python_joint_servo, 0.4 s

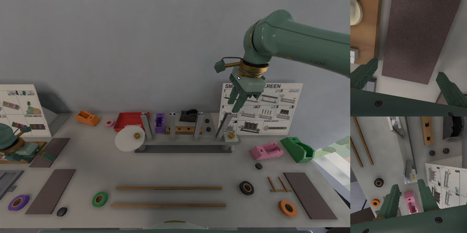R joints 109 46 -90 106 141 -118 9, 462 -209 314, 0 0 -100, 100 2 0, 35. L joints 82 71 -119 51 133 -65 -9, 383 667 29, -1 1 -100, 0 -100 -1, 110. Torso joints 337. Base. Head 0 47. Camera 146 0 593, 68 0 -73, 0 -100 0
right.servo_j([1.907, 0.797, -1.576, 1.844, 2.457, -2.064, 0.164])
right.gripper.move(0.035)
left.servo_j([1.436, 1.241, -2.070, 0.885, 2.320, -1.130, -0.164])
left.gripper.move(0.110)
torso.move(0.337)
base.move(0.000, 0.000, 0.000)
head.move(0.001, 0.821)

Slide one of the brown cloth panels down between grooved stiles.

right.servo_j([1.907, 0.794, -1.576, 1.842, 2.458, -2.064, 0.165])
left.servo_j([1.409, 1.222, -2.063, 0.856, 2.340, -1.120, -0.184])
